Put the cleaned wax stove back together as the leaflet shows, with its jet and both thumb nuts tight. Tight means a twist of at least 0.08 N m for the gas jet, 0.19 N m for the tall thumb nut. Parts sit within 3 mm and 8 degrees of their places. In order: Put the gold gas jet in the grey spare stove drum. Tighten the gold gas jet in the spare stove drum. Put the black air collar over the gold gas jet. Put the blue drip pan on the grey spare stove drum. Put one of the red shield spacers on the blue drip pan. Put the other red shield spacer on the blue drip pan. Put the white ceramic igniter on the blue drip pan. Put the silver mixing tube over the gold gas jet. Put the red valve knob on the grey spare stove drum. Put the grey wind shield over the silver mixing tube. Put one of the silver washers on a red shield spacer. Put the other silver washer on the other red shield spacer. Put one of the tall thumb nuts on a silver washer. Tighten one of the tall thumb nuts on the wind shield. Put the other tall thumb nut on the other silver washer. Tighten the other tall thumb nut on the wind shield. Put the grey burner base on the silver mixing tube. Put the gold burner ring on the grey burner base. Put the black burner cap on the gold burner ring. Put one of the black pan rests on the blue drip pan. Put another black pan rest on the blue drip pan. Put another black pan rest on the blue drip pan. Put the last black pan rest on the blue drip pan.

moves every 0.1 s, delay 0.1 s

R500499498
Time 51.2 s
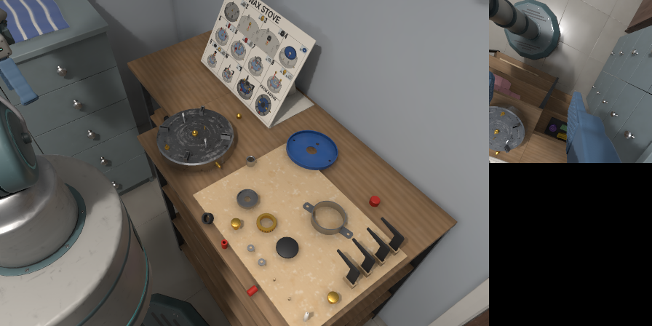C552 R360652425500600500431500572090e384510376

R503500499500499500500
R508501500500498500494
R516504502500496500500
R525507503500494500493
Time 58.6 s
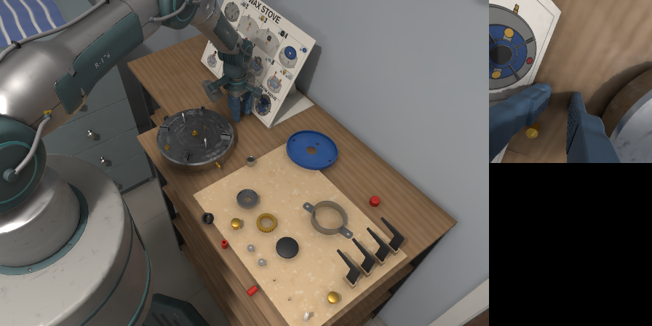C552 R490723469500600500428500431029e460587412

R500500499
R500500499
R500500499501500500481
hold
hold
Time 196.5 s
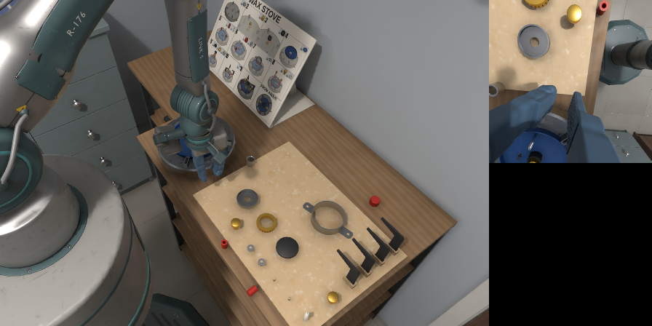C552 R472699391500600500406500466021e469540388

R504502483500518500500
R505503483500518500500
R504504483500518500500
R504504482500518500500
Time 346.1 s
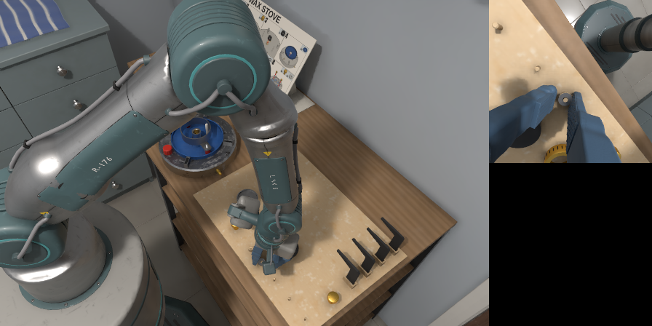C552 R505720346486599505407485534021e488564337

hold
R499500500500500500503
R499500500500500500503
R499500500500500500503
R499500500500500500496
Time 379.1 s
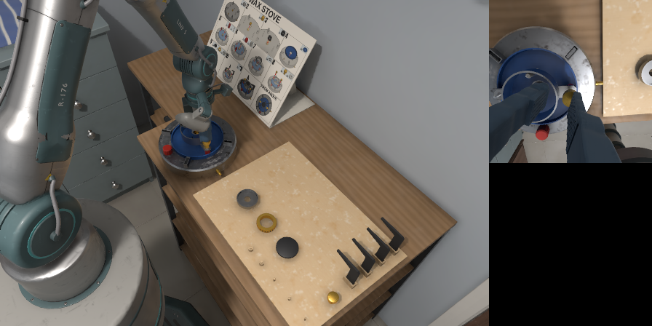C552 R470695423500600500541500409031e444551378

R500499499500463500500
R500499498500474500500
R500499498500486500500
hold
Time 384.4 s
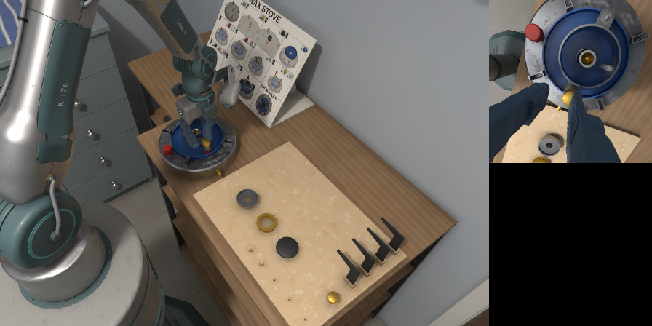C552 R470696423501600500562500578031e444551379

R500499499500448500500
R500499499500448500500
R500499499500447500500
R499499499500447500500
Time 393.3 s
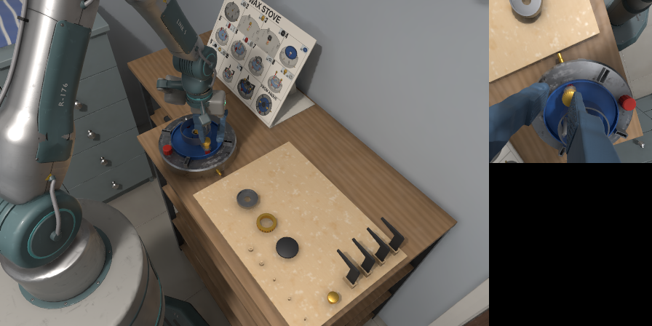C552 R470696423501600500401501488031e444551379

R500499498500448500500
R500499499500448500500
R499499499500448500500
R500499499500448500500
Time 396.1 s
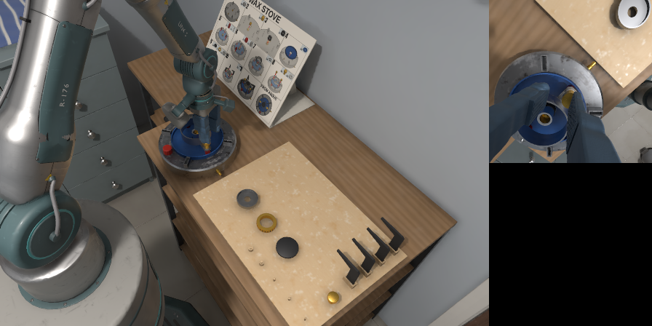C552 R470697423500600499436499423031e445552380

R499502499501553499500
R499502499500553500500
R499502500500553500500
R499502500501553500500
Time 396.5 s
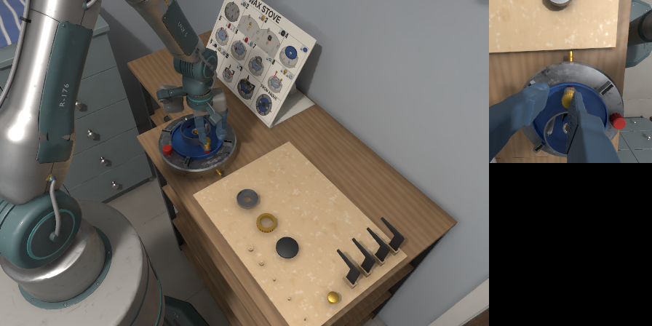C552 R470697423500600499400500492031e445552380

R500502500501553499500
R500502500500553500500
R500502500500553500500
R500502500501553499500
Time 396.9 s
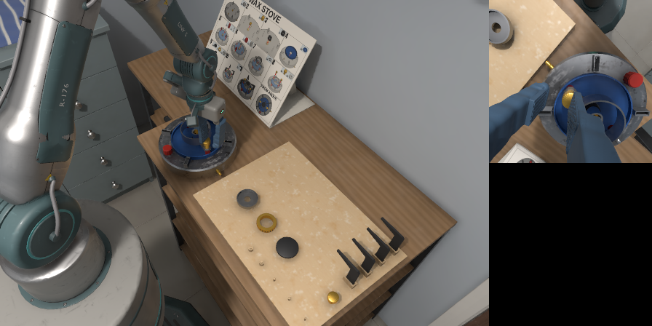C552 R470697423500600499424500565031e445552380

R500502500501553499500
R500502499500553500500
R500502499500553500500
R500502499500553500500
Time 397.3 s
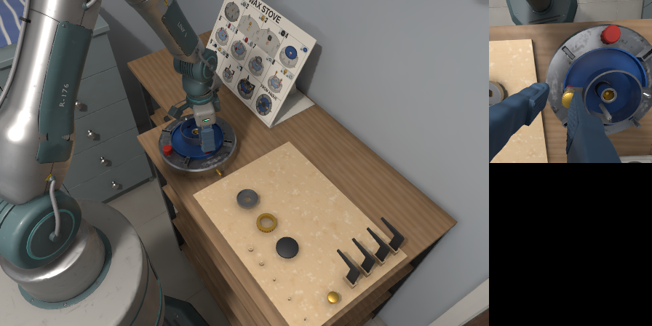C552 R470697423500600500492500600031e445552380

R500502499500553499500
R500502499500553499500
R500502499500553500500
R500502499500553500500
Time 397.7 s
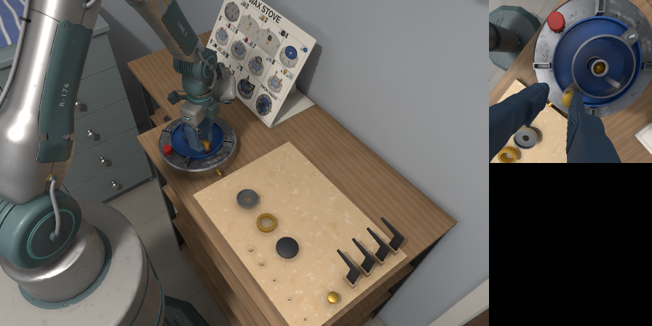C552 R470697423500600500565500576031e444552380

R500502498500553500500
R500502498500551500500
R500502498500548500500
R500502498500539500500
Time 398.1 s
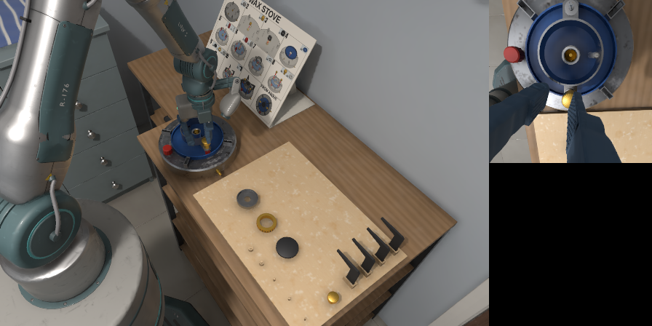C552 R470697423500600500599500510031e445552380

R500502498500528500500
R500502498500515500500
hold
hold
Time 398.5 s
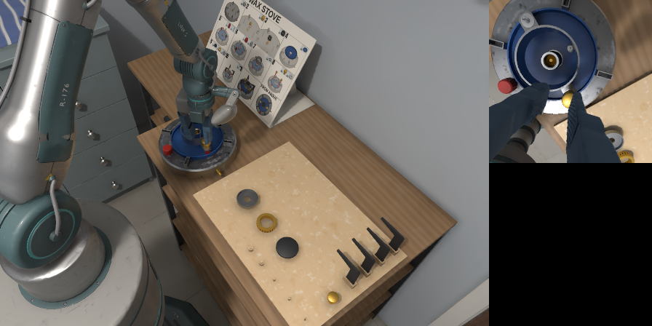C552 R470697423500600500597500476031e444552380

R500499498
R499496498500499500500
R499495498500490500500
R499496499500479500500
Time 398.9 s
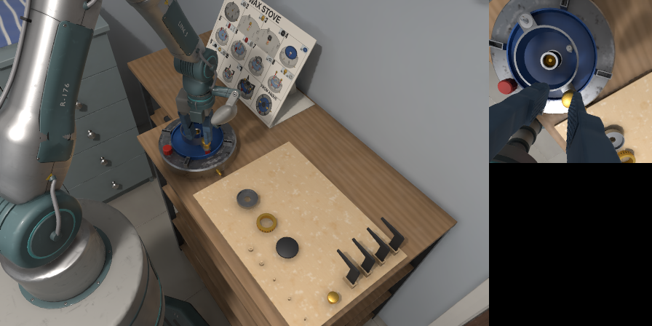C552 R470697423500600500598500478031e444551379

R500498499500467500500
R500499499500457500500
R500499499500451500500
R500498499500449500500
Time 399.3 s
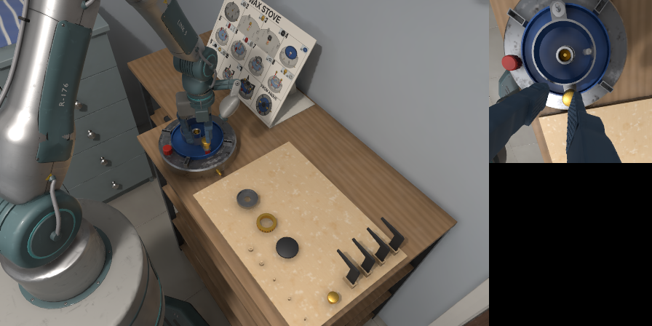C552 R470696423500600500595500531031e444551379

R500498499500448500500
R500498499500448500500
R500499499500448500500
R500499499500448500500
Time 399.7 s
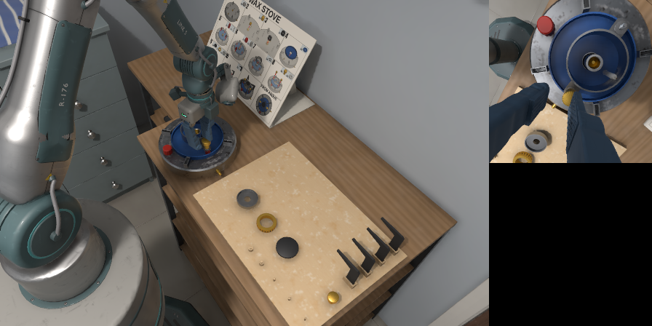C552 R470696423500600500546500589031e444551379

R500499499500448500500
R499499499500448500500
R499499499500447500500
R500499498500447501500
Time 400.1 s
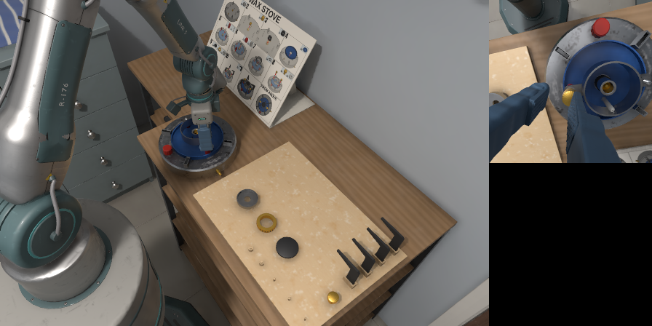C552 R470696423501600500469501595031e444551379

R500498498500448501500
R500499499500448500500
R499499499500448500500
R500499499500448500500
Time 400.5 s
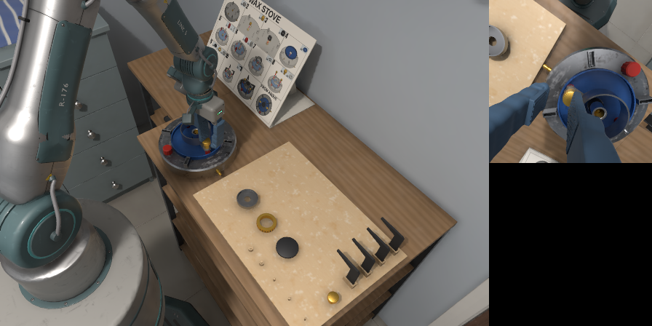C552 R470696423501600500411501545031e444551379

R500499499500448500500
R500499499500448500500
R500499499500447500500
R500499499500447500500
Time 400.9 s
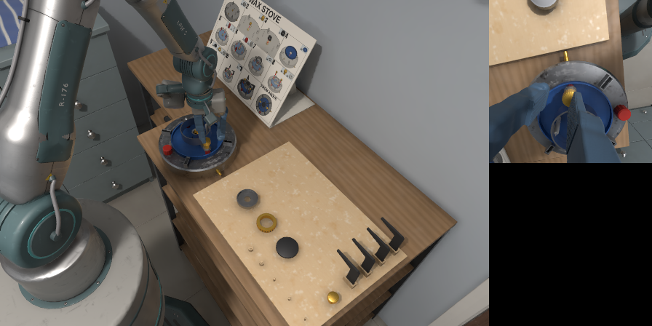C552 R470696423501600500405501469031e444551379

R500499499500448500500
R499498499499448500500
R499498498499448500500
R500499498500448500500
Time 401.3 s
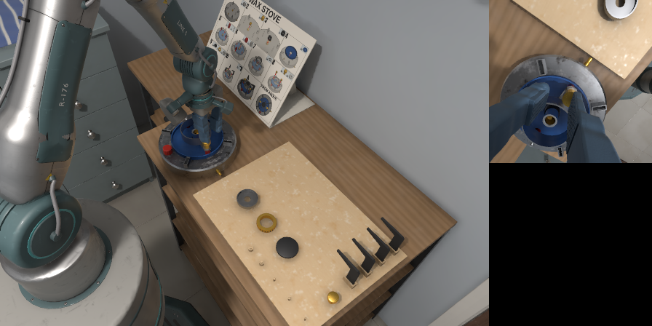C552 R470696423500600500455500411031e444551379

R500500498500448500500
R500499499500448500500
R500499500500450500500
R500499499500453500500
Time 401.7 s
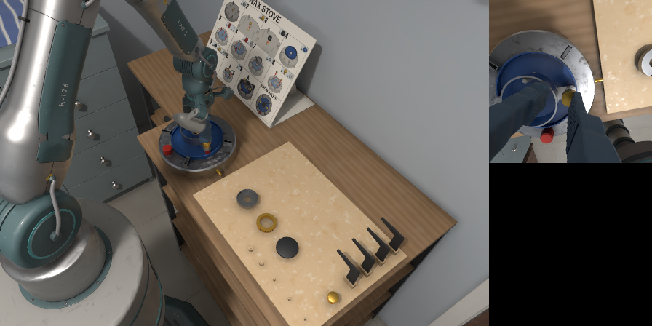C552 R470696423500600500531500405031e444551379

R499499499500462500500
R499499499500473500500
R500499499500486500500
hold
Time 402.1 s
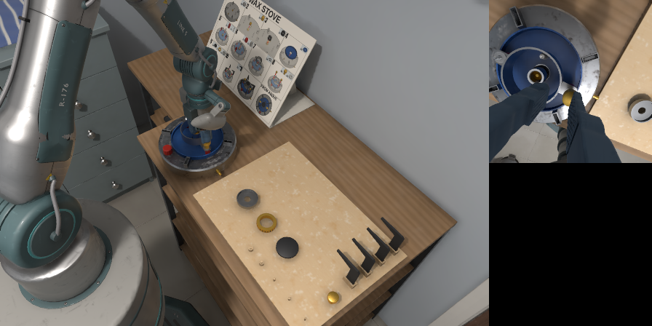C552 R470696423500600500573500432031e444551379

hold
R499498499500500500500
hold
R500499499
R500503499
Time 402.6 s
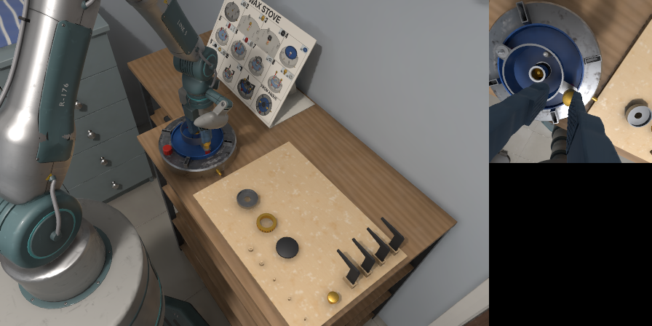C552 R470696423500600500574500433031e444551379

R500506499500502500500
R500505499500510500500
R500503499500520500500
R500503499500533500500
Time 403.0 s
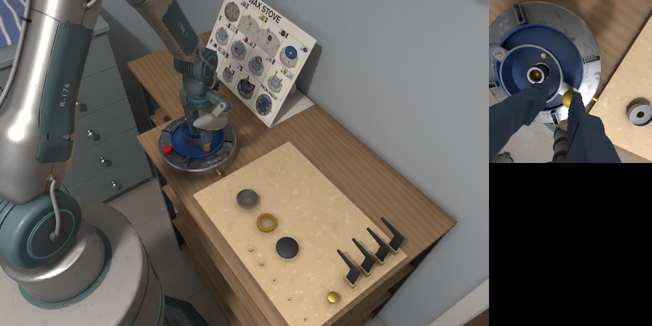C552 R470697423500600500567500426031e445552380

R500504499501543500500
R500504499501549500500
R500503499500552500500
R500503499500553500500
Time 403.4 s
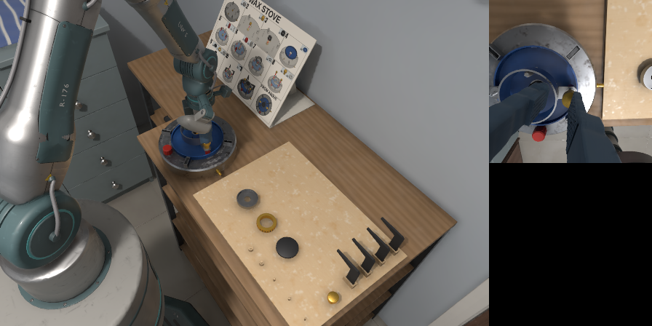C552 R470697423500600500509500400031e445552380

R500503499500553500500
R500503499501554500500
R500503499501554499500
R500503499500553499500
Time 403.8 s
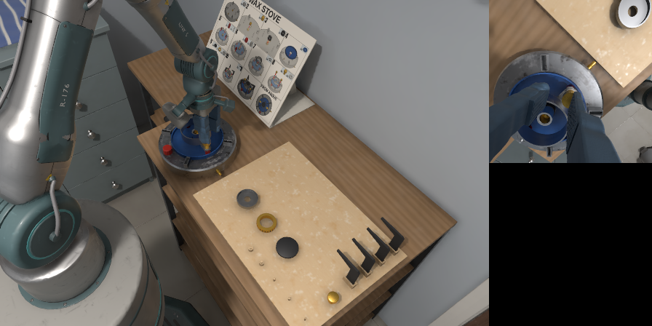C552 R470697423500600500435500424031e445552380

R499503500500553500500
R499503500501553500500
R500503500501553500500
R500503500501553499500
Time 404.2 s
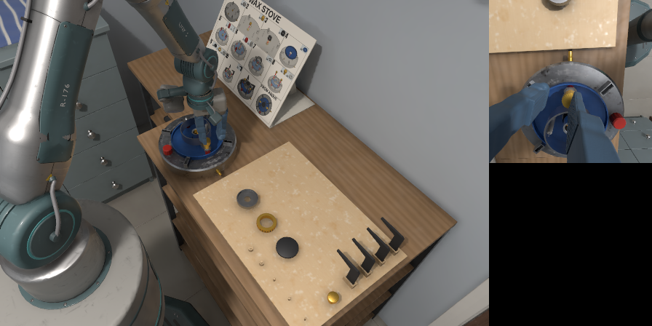C552 R470697423500600500400500492031e445552380

R500503500500553499500
R500503499500553500500
R500503499501553500500
R500503499501553499500
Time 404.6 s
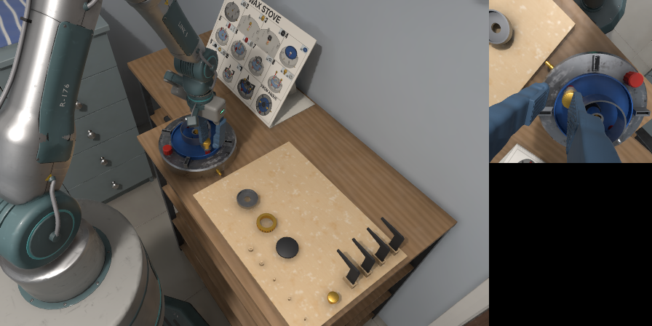C552 R470697423500600500424500565031e445552380

R500504499500553499500
R500504499500553500500
R500503499500553500500
R500503499500553499500
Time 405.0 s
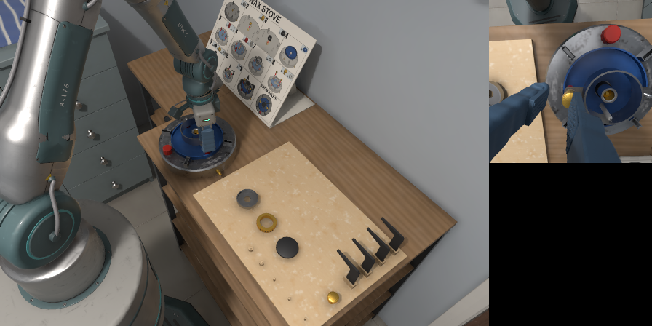C552 R470697423500600500492500600031e445552380

R500503498500553500500
R500504498500553500500
R500504499500553500500
R499504497500553500500
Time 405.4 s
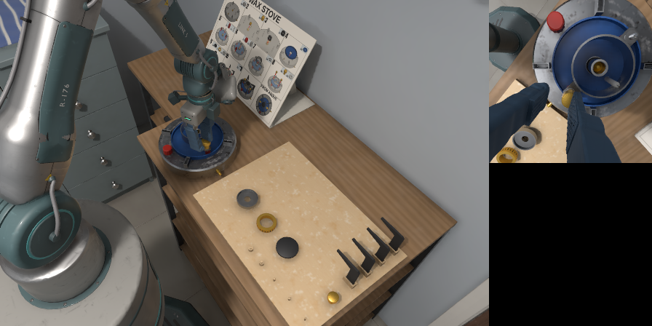C552 R470697423500600500565500576031e445552380

R499504497500553500500
R498504496499551500500
R497504496499548501500
R497504497500539501500
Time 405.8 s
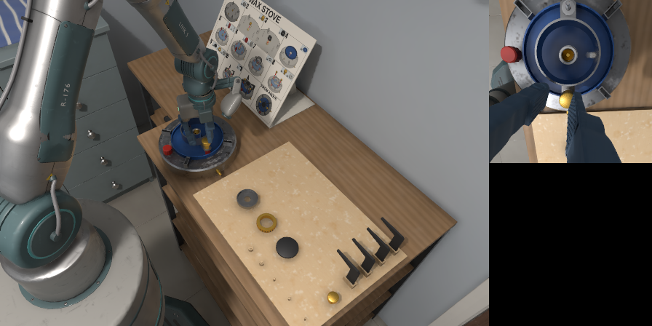C552 R471697423501600500599499510031e445552380

R498504498500528501500
R497504498500515501500
hold
hold
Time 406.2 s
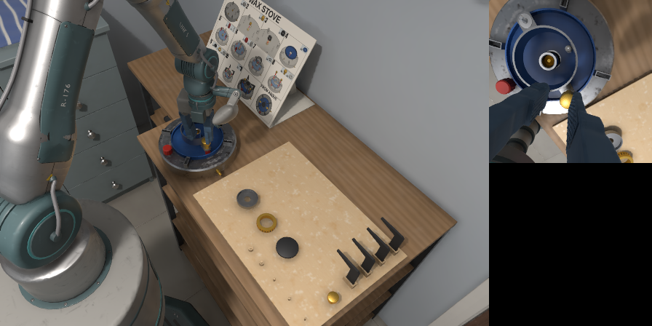C552 R471697423500600500597500476031e445552380

R497499498
R497495497499498500500
R498495498500489500500
R500496499500477500500
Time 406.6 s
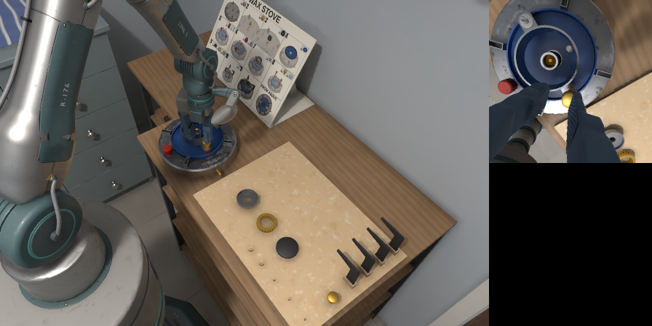C552 R470696423501600499598499479031e444551379

R501498499500464500500
R500499499500453500500
R500499498500448500500
R500498498500449500500
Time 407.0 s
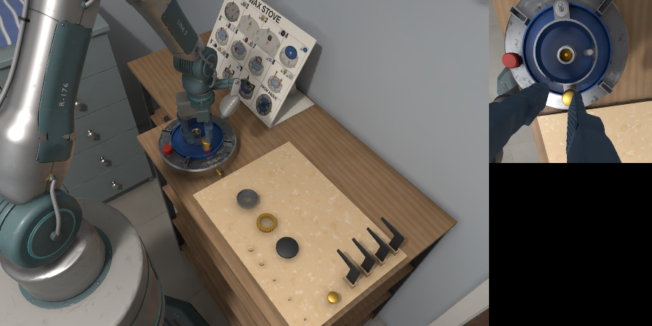C552 R470696423501600500593500536031e444551379

R500498499500459500500
R500499499500470500500
R502499501500484500500
R505499503
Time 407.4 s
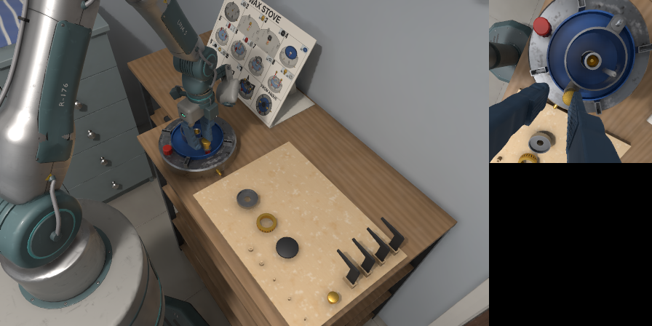C552 R470696423501600500560500580031e444551379

R508500504
R508501504500500500500
R506504502
R503506499
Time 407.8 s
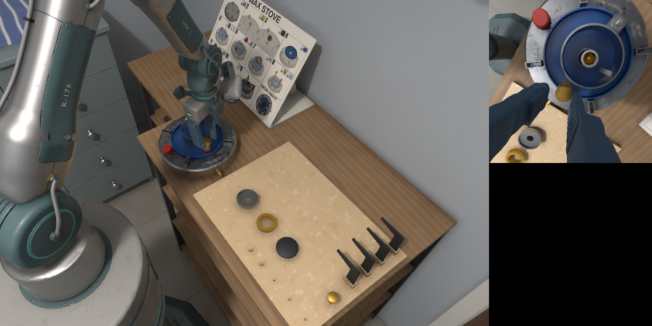C552 R473697425501600499559500581031e446553380

R501507499
R500508499
R499507499
R500505499
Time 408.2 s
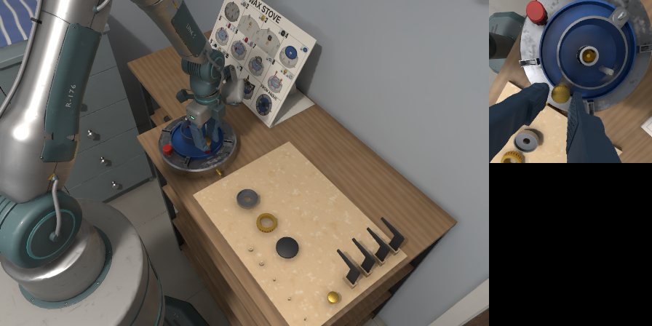C552 R474701425501600499559500581031e447555382

hold
hold
hold
R498499497501500501500
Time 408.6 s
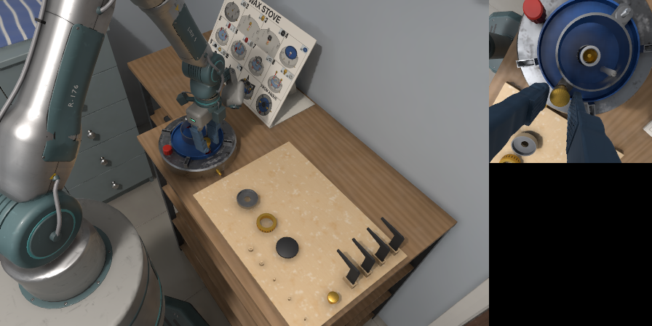C552 R474702425501600499559500581031e448556383

R497499496501500501496
R498499496
hold
hold
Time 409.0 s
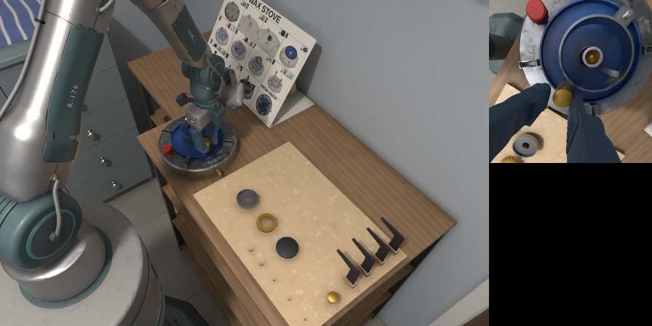C552 R473702424500600500559500581027e448555382

R499499498500500500495
hold
hold
R499499498500500500490
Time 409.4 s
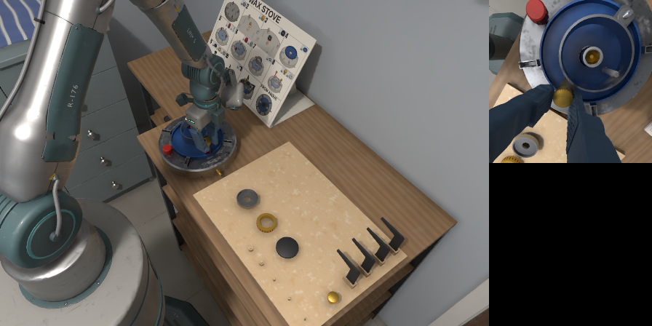C552 R473702424500600501559500581024e448555382

R499499498500500500490
R499499498500500500490
hold
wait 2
R499499498500502501500
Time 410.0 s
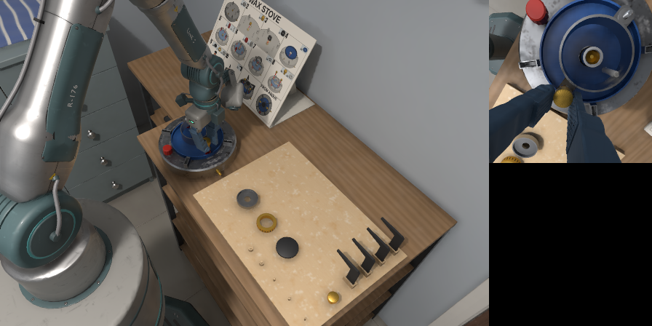C552 R473702424500600501559499581023e448555382

R499499498500504501500
R499498497499507500500
R499498497499509500500
R499498497500509500500
